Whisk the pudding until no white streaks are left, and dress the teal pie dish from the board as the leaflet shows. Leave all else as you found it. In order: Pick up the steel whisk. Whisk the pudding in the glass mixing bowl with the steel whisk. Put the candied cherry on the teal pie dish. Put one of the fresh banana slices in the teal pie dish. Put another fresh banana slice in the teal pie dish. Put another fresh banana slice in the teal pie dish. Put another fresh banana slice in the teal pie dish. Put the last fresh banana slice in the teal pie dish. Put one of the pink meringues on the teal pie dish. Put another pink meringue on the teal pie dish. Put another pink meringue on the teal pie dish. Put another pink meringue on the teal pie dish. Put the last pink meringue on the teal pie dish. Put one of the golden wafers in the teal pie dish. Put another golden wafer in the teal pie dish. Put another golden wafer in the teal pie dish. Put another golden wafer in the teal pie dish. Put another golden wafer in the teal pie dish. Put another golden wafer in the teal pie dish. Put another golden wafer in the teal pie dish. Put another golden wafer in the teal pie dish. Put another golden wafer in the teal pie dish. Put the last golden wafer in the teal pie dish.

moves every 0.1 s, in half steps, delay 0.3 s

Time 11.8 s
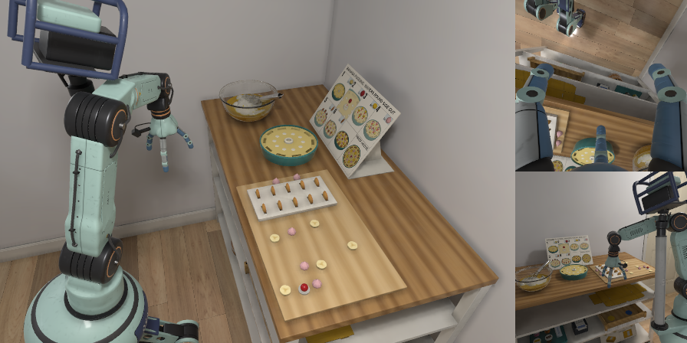C541 R427695506500600499494501600142t500418647i571541647m429541647e416610423

hold
R500496500
R500488500e498488501
R500476500e496474501
R500464500e496464501
R500454500e496460499
R502450499e496460499
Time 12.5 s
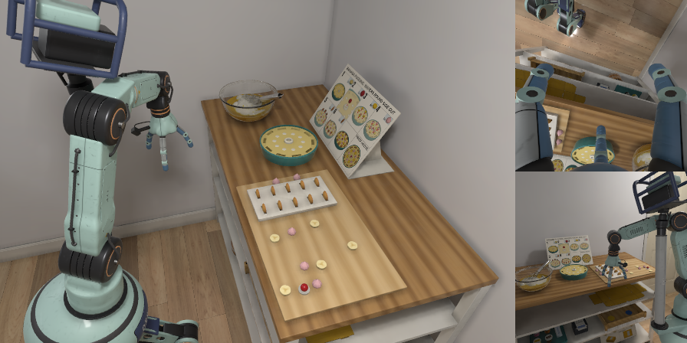C541 R427693506500600500494500600142t500418647i571541647m429541647e416610423

R502454499e497460499
R500460500e498460501
R500462500e498460501
R500460500e498460501
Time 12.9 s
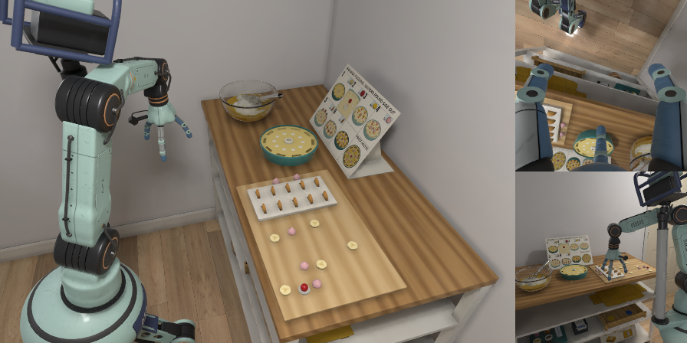C541 R427683506500600500494500600142t500418647i571541647m429541647e415601423

R502458499e498460501
R503460501e498458501
R503458501e498456501
R500460500499500498500e498454501
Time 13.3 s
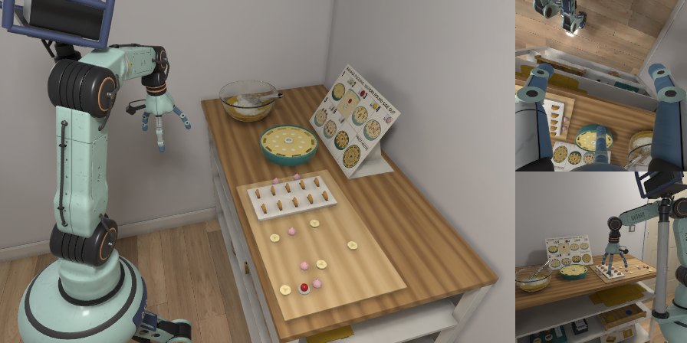C541 R427674506500600499494501600142t500418647i571541647m429541647e415592422

R500458500e496452501
R500460500e497452503
R502462499e497452503
R502462499e497452503
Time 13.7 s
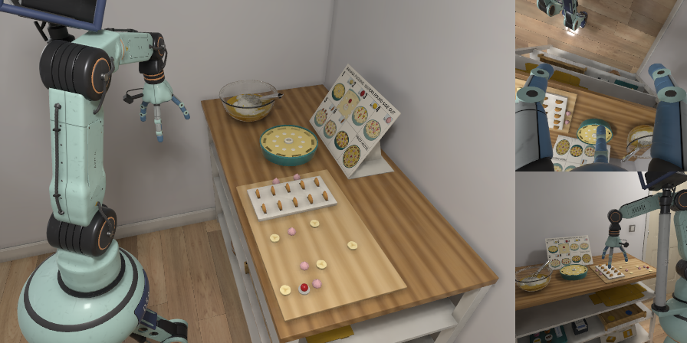C541 R427665506501600499494501600142t500418647i571541647m429541647e414583423

R500468500e497454503
R498478501501500502500e495460506
R496490501e497478503
hold
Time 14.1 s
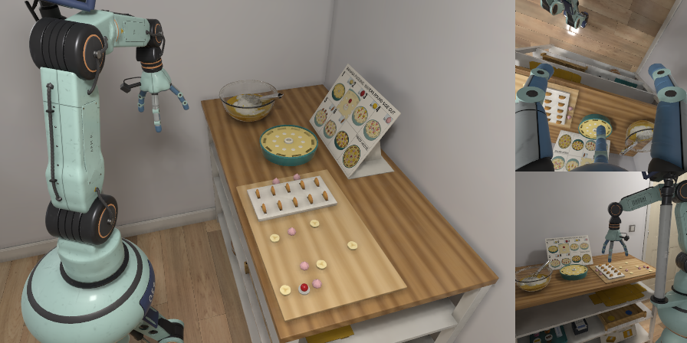C541 R427656506501600499494501600142t500418647i571541647m429541647e414572423

hold
R496498499500500500500
hold
Rt500502500i498499500m502499500
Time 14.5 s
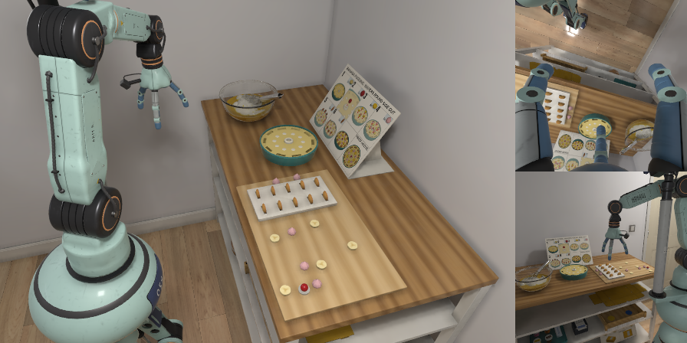C541 R427655506500600499494501600142t500418647i571541647m429541647e413567424

R504502511t500512500i490494500m510494500
R501508525i490494500m510494500
R503518551t500510499i491495499m509495499
R510530579t500507499i491495499m509495499
